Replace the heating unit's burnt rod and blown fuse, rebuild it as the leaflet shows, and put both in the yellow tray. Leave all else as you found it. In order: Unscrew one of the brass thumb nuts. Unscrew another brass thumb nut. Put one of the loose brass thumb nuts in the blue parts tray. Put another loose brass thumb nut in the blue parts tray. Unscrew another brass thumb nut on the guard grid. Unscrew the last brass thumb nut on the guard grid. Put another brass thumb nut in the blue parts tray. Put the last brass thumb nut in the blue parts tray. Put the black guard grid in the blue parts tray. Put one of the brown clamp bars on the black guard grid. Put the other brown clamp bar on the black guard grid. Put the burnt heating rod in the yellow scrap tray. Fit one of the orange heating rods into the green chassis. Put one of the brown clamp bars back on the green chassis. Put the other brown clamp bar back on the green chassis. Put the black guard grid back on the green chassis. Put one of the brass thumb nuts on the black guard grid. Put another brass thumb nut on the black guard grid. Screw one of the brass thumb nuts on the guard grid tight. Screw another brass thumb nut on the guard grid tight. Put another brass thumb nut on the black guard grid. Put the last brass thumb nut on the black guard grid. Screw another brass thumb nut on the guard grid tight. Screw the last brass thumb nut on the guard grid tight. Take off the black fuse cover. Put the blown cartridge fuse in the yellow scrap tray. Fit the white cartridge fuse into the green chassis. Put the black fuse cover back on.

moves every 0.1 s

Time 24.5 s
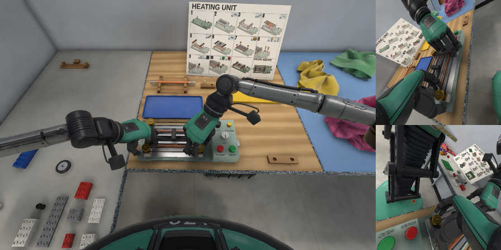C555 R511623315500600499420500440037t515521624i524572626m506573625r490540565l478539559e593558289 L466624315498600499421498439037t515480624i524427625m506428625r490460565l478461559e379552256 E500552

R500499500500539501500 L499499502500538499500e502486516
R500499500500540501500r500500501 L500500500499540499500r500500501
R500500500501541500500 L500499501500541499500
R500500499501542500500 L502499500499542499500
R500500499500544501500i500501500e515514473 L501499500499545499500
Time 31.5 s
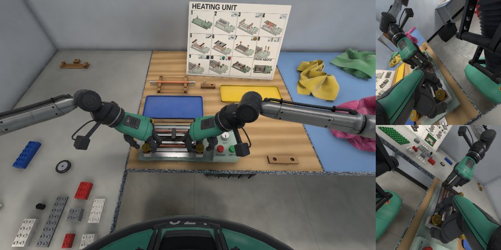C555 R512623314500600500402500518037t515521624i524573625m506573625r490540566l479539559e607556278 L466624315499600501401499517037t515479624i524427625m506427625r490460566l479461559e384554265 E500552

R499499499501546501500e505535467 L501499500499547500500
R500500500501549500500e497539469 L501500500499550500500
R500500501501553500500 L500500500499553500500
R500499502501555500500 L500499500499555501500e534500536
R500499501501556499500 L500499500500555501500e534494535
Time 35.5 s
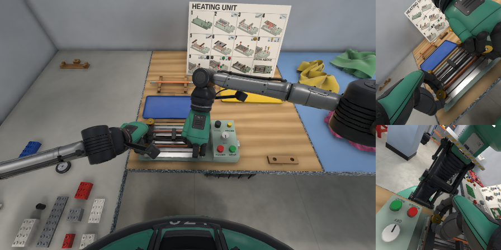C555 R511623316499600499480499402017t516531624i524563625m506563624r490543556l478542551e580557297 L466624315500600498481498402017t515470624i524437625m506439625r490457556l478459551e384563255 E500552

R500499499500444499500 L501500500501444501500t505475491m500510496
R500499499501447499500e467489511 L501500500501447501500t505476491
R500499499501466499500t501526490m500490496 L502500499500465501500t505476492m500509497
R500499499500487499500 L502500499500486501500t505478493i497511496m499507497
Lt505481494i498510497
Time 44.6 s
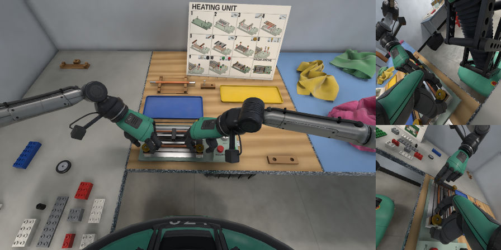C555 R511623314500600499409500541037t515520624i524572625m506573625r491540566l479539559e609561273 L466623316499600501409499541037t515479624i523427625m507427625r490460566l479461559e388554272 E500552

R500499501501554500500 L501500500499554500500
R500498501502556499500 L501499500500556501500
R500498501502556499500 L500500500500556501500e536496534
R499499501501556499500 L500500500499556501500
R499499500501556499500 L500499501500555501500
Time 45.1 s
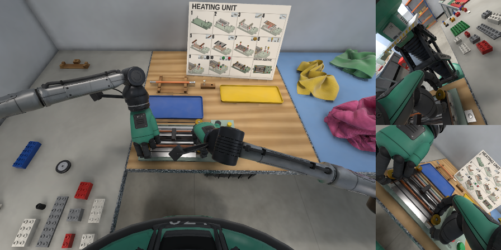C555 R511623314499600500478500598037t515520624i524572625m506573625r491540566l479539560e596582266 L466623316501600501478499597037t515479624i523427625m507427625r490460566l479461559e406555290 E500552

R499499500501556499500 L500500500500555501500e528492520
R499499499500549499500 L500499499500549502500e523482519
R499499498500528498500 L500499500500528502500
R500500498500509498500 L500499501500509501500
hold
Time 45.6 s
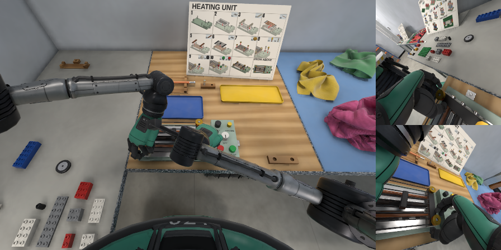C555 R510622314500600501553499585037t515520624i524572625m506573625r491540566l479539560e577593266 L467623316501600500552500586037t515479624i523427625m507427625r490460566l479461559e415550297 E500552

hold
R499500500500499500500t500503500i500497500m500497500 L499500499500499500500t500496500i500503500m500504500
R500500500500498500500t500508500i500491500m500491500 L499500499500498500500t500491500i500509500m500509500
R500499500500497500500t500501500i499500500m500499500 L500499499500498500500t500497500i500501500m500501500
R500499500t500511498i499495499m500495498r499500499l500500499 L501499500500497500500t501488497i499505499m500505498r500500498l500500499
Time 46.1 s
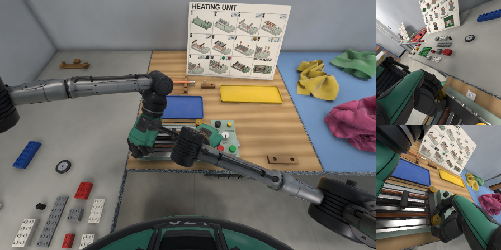C555 R510622314500600501551499586027t516525624i524567625m506567625r491540566l479539560e577592266 L466623315501600500550500587026t515474624i524433625m507433625r490460566l479461559e415550296 E500552

R500500500499498500500t499501501i500497500m500497500r499500500l500499500 Lt500501500i500503500m500504500r500500501l500500501
R500501500499494500500t499501501i500497501 L500500500500494500500m500504500r500500501
R501500501500475500500t500495501i500497501m500497501r500500501l500500501 L500500499500475500500i501503501m500503501r500500501l500500501
R501500500501455500500t501506498i500498499m500499499l501500500e548476501 L500500500501456500500t500494499i500501499m500502499l500500499e481503489
R501500499500447500500t502520495i499491497m500492497r500501498l501501498 L500500500500447500500t501482495i499507498m499508497r500500497l501500497
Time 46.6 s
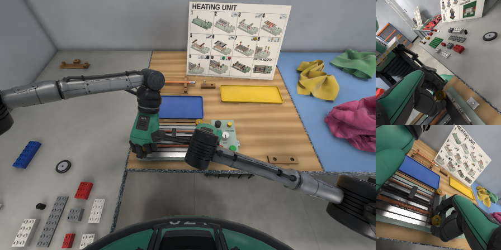C555 R510623314500600501526499596024t515525624i523564626m506564625r490540566l478539560e588587266 L467623315500600501525499597023t515474624i524436626m507436625r490460566l478461560e411551294 E500552

R500499499500445500500t503531490i498486495m499488495r500500497 L500500500500445500500t503472490i498512496m499512495
R500499499500444501500t502529490i498485495m499487495r500500497l501500497 L499500499500445500500t504472489i498513495m499512494r500500497l501499497e466500474
R500499499499444501500t501528489i498485495m499487495r500500497l501500497 L499499499500445499500t505472489i498514495m500513494r500500497l501500497
R500499500499446501500r500500497 L499499499500446499500t505472489r500500497l500500498
R500500499500448502500r500500497l500500498e514462520 L499499499500448499500r500500497l500500498e468493467
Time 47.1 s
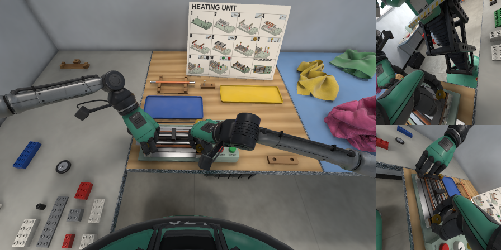C555 R511623314501600500424501565017t516531624i524563625m505562624r490540562l479540556e607569268 L466624316499600500423499564017t514470623i524437625m507438624r490460561l479461555e393552279 E500552

R500499499500452502500t501525490r500500497l500500498e505458529 L499499499500452500500r500500497l500500498
R500499500499455501500t502523491i498487495m501488495l500500498e496464531 L499499499500454500500
R500499501499457500500t501520493i498488496m501489496r500501497l500501498 L499499499501456499500t505474490m499512495r500499497l500499498
R500499500499459501500t501518494i498489497m501491496l500501498 L499500498501458500500
R499499500499459501500t500517494 L500500498501460500500t505475491i498513496
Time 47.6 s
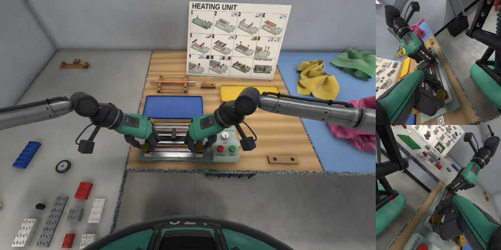C555 R512622315500600500401500486017t515531624i525563625m506563625r490541558l478540552e605555281 L466623316499600499401498484017t514470623i524437625m507438624r490459557l479460552e382547265 E500552

R499499499500460500500t501516495i497490497m500492496r500501499l500501499 L500500498500461500500t505476491m499511495r499499499l500499499e491501480
R500499499500461500500t501514496i497491497m500493497l500501499 L500500498500462500500t505477492i497512496e495512480
R500499499500462500500t501512497i498493498m500494498r500501499 L501500498501462500500m499510496r499499499l500499499e498519482
R500500500500458500500t500511497i499494498m501495498r499501499 L501500498501458500500t505478493i498511496r500499499e503527484
R500500500500452500500t501513496i499493498m501494498 L501500499500452500500e509534489
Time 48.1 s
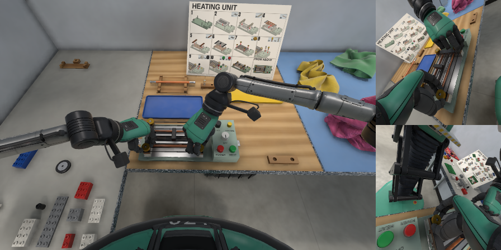C555 R511622315499600499438499422018t515530624i524563625m506563625r490542556l478542551e590557292 L466623315499600498438498421017t514470624i523437625m506438624r490458556l478458551e380554255 E500552

R500500500500448500500t501514496r500501499 L501500499501447500500
R500500500500446499500t501518495i498491497m500492497e458492519 L501500499501445501500r500499500
R500500499501445499500t502520493i498489496m500491496 L501500500501445501500
R500500500501445499500t502521493 L501500500500444501500
R500500500500457499500 L501500500500456501500t505478493i498510497m499508497
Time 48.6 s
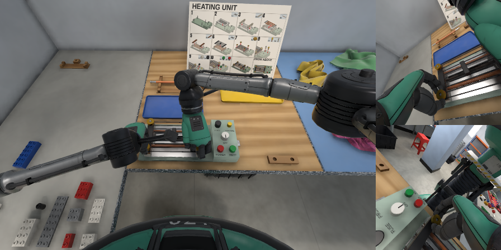C555 R510622316500600499533499406018t515530624i524562625m506562624r490543556l478542551e569554301 L466623315502600499534498406017t515470624i524437625m506439624r490457556l478458551e395576259 E500552

R501500500500479499500 L502500500500479502500
Re497495502
Rt500515496i498493498m500494498 Lt504479493m500507497
Rt501517494i498492497m500493497 Lt504480493
Rt501519494i498491497m500492497
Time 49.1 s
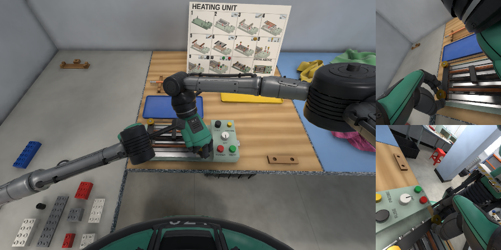C555 R510622316501600499550499414018t515529624i524562625m506562625r490543556l478542551e566552302 L466623315500600499551499414017t515470624i524437625m506439624r490457556l478458551e400581260 E500552

R500500500500501500500t501510497i499495498m500496498 Lt502490498i499505499m500504499
R500499500500502500500t501500500i501500500m500499500 L500500501501501500500t500500501i500500501m499500500
R501499500500503500500t500499500i500501500m500501500 L500500501500503500500t500501500i500499500m500499500
R501499500500504500500t500499500i500502500m500502500 L501500500500504500500t500501500i500498500m500498500
R501500500500516500500t500499500i499502500m500502500 L501500500500516500500t500501499i500498499m500497500e485486498
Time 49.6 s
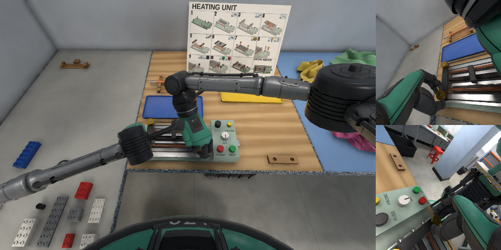C555 R510622316501600499544499410023t515527624i525565625m506564625r490543556l478542551e567553302 L466623315501600499546499411022t515473625i524435625m506437625r490457556l478458551e399580260 E500552

R500500500500536500500t500498500i500503500m500503500 L500500500500537500500t500502500i500497500m500497500
R500500500500550500500t500492500i500508500m500508500r500500503l500499503 L500500500500551500500t500507500i500493500m500491500r500502503l500501503
R500500500500554501500i500507500r500499503e539507486 L500499499500555500500t500507500r500503504
R500500500500553501500t500496500r500498507l501498506 L500499498500554499500t500504500r500502506l501502506
R501500500500550501500r500499504 L500499499500550499500l500501503
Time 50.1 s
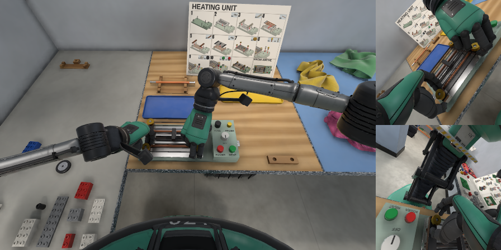C555 R511623316500600499455499411037t515520624i524572625m506572625r490541561l478540556e583556296 L466624315498600499456498410037t515480624i524428625m506428625r490460561l478460556e382561254 E500552

R501500500500547500500l500500503e539501479 L500499500500547499500m501499500l500500503e488470502
R500499500500543500500r500500502l500500502 L499498501500543498500r500500502l500500502
R499499499500541501500l500500502 L499498502500540498500r500500502
R500500499501540501500r500500502 L499499501500540499500r500500502
R500500500501541501500r500500502e527493480 L500499501500542499500r500500502l501500501
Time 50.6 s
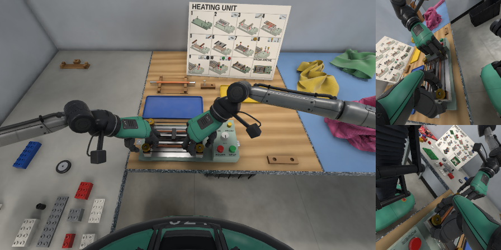C555 R512623315500600499405500470037t515520624i524572625m506573625r490541564l478539559e600557285 L465624315498600500405498468037t515479624i524428625m507427625r490460565l478460558e380552258 E500552

R500500500501542500500 L501500500500543499500
R500499499501544500500e520503478 L502500500499544499500
R499499498500545501500r500499501e514521472 L501499500499546500500l500501501
R499499499501546501500e506536467 L501499500500548500500
R500500500501549500500e497540470 L501499500500550500500
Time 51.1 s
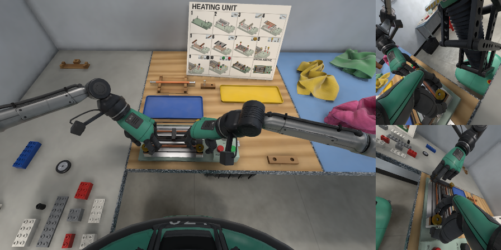C555 R511623314500600499414500551037t515520624i524572625m506573625r490540566l478539559e609563272 L466624316500600501414499550037t515479624i524428625m507427625r490460566l479461560e389557271 E500552

R500500500501553500500 L500500499499552500500
R499499501502555500500 L500500500499555501500e535503535
R499498501502555500500 L501499500500556501500e535496534
R499498501501556499500 L500499501500556501500
R499498500501556499500 L500499500500556501500e531493525
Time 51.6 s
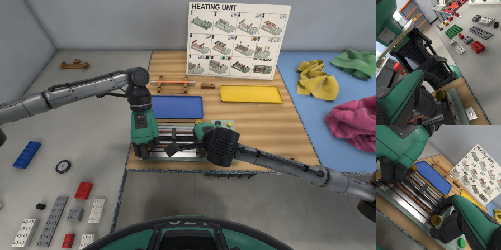C555 R510622314499600500500500600037t515520624i524572625m506573625r490540566l478539559e596582265 L466623316501600501498499600037t515479624i524428625m507427625r490460566l479461560e406558288 E500552

R499499499501556499500 L501499500500556501500e528480525
R499499499500549498500 L500499500500549501500e522474522
R499499499500528498500 L499499500500528501500
hold
L500499500500501501500
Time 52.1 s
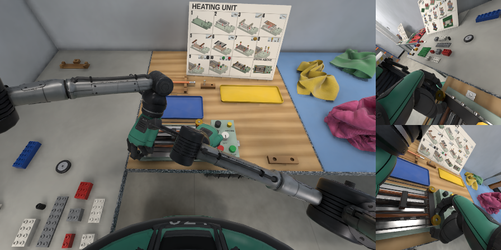C555 R510622314500600501553499585037t515520624i524572625m506573625r490540566l478539559e576593265 L466623315501600501552499586037t515479624i524428625m507427625r490460566l479461560e415550296 E500552

hold
Rt500504500i500497500m500497500 Lt500496500i500503500m500503500
R500499500500499500500t500510500i500491500m500491500 L500499500500499500500t500490500i500509500m500509500
R500499500500498500500t500504499i499499500m500499500 L500499500500498500500t500497499i499501500m499500500
R500500500500498500500t500499500i499500500m500500501 L500500500500497500500t501489498i499505499m499504499r500500499l500499499
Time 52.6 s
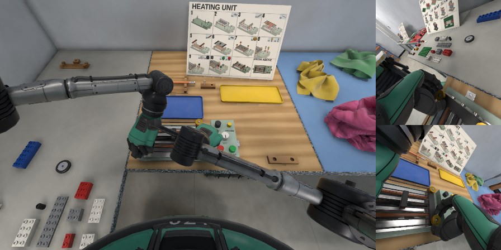C555 R510622314501600501551499586027t515526624i524568625m506568625r490540566l478539559e577593265 L466623316500600501550499587027t515473624i524432625m506431625r490460566l479461560e415550296 E500552

R500500500500498500500t500499500i500497500m500497500 Lt502479494i498509498m499509497r500500497l501500497
R500500500500497500500t500498500i500496500m500495500 L500499500500498500500t503470489i498516496m500516495l501500497
R500500500500491500500t500499500i500495500m500494500 L500499499500491500500t503472489i499512496m500512496r500500497l501499497
R499500500500471500500t501506499m500498499 L500500498500471500500t503472489i499513496m500512496r500500497l501499497
R499500499500453500500t502518496i499493498m500494497r500501498l501500498e549475501 L500500498500453500500m500512495e479504487
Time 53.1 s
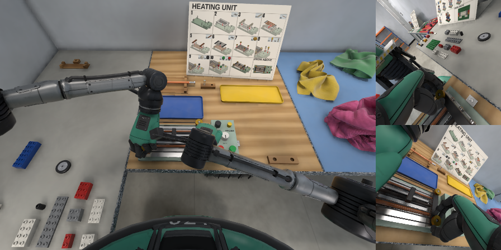C555 R510623314501600501522499597022t515527624i524563625m506564625r490540566l478539559e583590265 L466623316500600501522499598017t515469624i524437624m506436624r490460561l479460555e413551295 E500552

R500499498500446500500t503528491i498489496m499489495r500500497 L500499499500446500500r500500497l500500498
R501499499500445501500t502528489i498488495m499487494l501500497 L500500499500444499500t504472488l500500498
R501499499500444501500t500527490i498487496m499486494r500500497 L500500499500444499500r500499497l500500498e464500472
R501499499499444501500m500486494r500500497l500500498 L500500499500445499500
R501499500499446501500t499526490i499486495r500500497l500500498 L501500499500446499500t505473489l500499498
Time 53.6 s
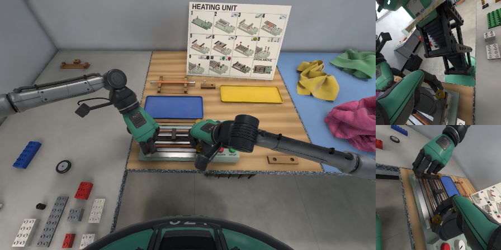C555 R511623314501600500427501569017t518531624i523562625m506563624r491540561l479540555e606572267 L466623316499600500427499569017t515468623i524437625m506436624r490459558l479460552e396552282 E500552

R500499499499448502500r500500497l500500498e512460523 L501500499500447499500r499499499
R500499500500451502500e504457531 L501500499500450499500
R501499501500455501500t500524491i498490497r500501497l500501498e494467530 L500500499500454500500t503475490i497511496m499511496r500499499l500499499
R501499502499457500500t500523492i498491497m500487495l500501498 L500500500501457500500m499510496r500499499
R501499501499459501500t499522492i498491497m499488495 L500501500501459500500
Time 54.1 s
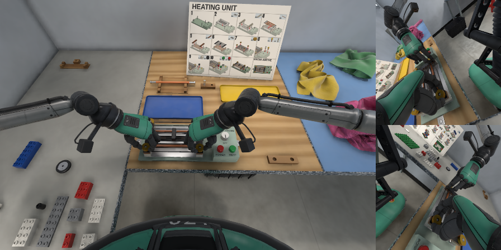C555 R512622315500600500401500489017t516531624i524561625m507563625r491541557l479540552e606555281 L466623316498600500401498487017t516468624i524437625m505436624r490458556l478458551e382548266 E500552

R500499501499460501500t498519493i498491497r499501499l500501499 L500501500500460500500i498512496r500499499
R500500501499460500500t498518494i498492497m499489495l500501499 L501500500500461500500t503474489i498513495m500511495e493503482
R499499501500460500500r499501499 L501501500500461500500t504473489e496513482
R499499501500460500500t499519493m501488495r500501499 L501501500500460500500m500511496e500522483
R499500501500455500500t499521492i498491497 L501501500501455500500e506532485
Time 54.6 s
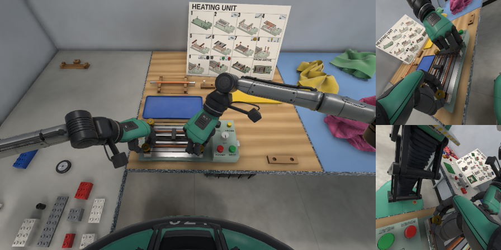C555 R512623315499600500430499429017t516530624i524561625m506563625r490542556l478542551e593557290 L466623315499600498430498429017t515468624i524437624m505436624r490457556l478458550e379552256 E500552

R499499501500450499500t499524491i498489497m500487495r500501499 L500501501501449500500
R499499500500446499500t499525490i498489496e456494522 L500501501500446500500
R499500500500445499500t499525491 L500500502500444501500
R499500500500445499500t499524491i499490496 L499500502500444501500
R499500500500447499500t499522492i499491497m499488495e465491511 L499501501500446502500
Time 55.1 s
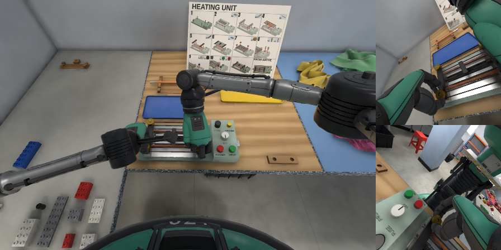C555 R511622316499600499521500402017t516530624i523561624m506563625r490543556l478542551e572555300 L466623315502600499522499402016t516469624i524437624m505437624r490457556l478458550e391573257 E500552

R499500500500465499500t498522492i499492497m499489495 L500500501500465502500
R499500499500486499500t498521493i498493498 L500500501500486502500
Rt498520493
Rm500490496
R498500499500500499500t498516495i499494498m500492497 Lt502478492i498510497m500508497
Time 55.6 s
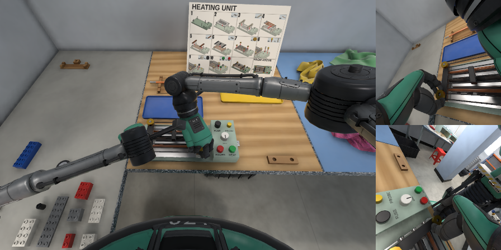C555 R510622316500600499550499413017t515530624i523561625m506563625r490543556l478542551e566553302 L466623315501600500551500414016t516469624i524437624m505437624r490457556l478458550e400581260 E500552

R498500499500501499500t499506498i500498499m500497499 L498500500499501500500t501491498i499504499m500503499
R498500499500502500500t500499500i500501500m500501500 L498500500499502500500t500501500i500499500m500499500
R499500499500503500500t500499500i500501500 L498501500499503501500t500501500i500499500
R499499499500507500500t500498500i500501500m500501500 L499501500500507501500t500501500i500498500m500498500
R499500499500524500500t500498500i500502500m500502500 L499501500500524500500t500501500i500498500m500497500
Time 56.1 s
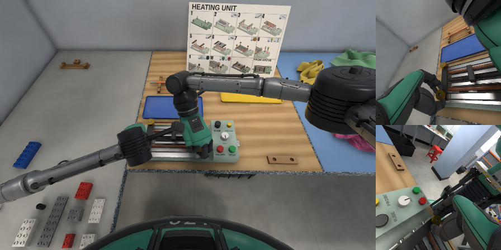C555 R510622316500600499545499411022t516527624i524563625m506565625r490543556l478542551e567553302 L466623315500600500546499411021t516472624i524435625m505435624r490457556l478458550e398580260 E500552

R499500500501543500500t499495500i500506500m500505500r500500501l500500501 L499500500499543500500t500505500i500495500m500494500r500500501l500500501
R500500500500553500500t499493500i500510500m500507500r500500503l500500503e535507489 L500500500500553500500t499508500i500493501m501493501r500502504l501503503
R500500500500555500500t499495500i500509500r500497505l500499503 L500499500500555500500t499509500r500503505l501502505
R501500500500552500500i500504500m501504500r500498506l501498506 L500499499499553499500t499504500r500502506l500501503
R501499500500548501500r500499503l500499503e540502480 L500499499499549499500l500500505e483465499
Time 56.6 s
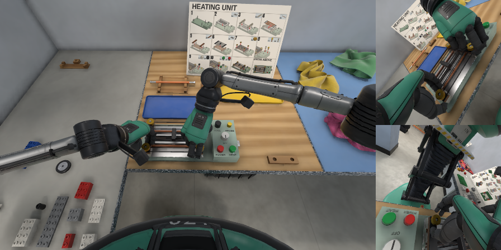C555 R511622316500600499449500414037t515521624i524574625m506573625r490540562l478540556e585557295 L466623315498600498449498414038t515481624i524428626m506428625r490460562l478460555e382560254 E500552

R501500499500545501500r500500502l500500503 L499499499500545498500t500499500
R501500500500542501500r500500502l500500502 L498499501500542498500t500499500r500500502l501501504
R500500500500540500500 L499500501500540499500r500500502l500500502
R500499500500541500500r500500502e527494480 L500499501500541499500r500500502
R500500500501543500500r500500502 L500499501500543499500r500500502
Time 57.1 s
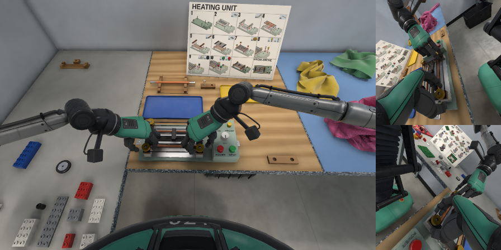C555 R512622315500600499403500477038t515521624i524573625m507573625r490540564l478540559e602556284 L465624316498600500403498475037t515480624i524428626m506427625r490460565l478461559e380553258 E500552

R501500499501544500500r500500502l501499501 L501499501499544499500
R500501498500544501500e518512475 L502499500499546499500
R499500498501545501500e510530469 L501499500499547499500
R500500499501548500500e501540467 L501499500499549500500
R501500501501551499500 L501499499500551500500
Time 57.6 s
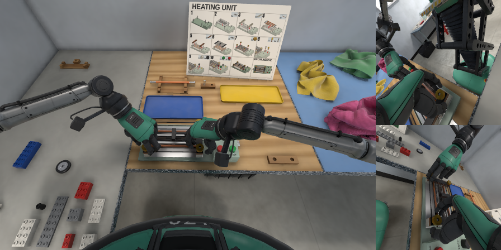C555 R511622314499600499414500551038t515521624i524573625m507573625r490540566l479539560e609565270 L466623316500600501414499551037t515480624i524428626m506427625r490460566l478461559e391558273 E500552

R500500501501554499500 L501499499500553501500e533503536
R499499501502555500500 L500499500499555501500e535496536
R500499501502556499500 L500499500499556501500
R500498501501556499500 L500499500500556501500
R500499499501556499500 L501499500500556501500e529484527
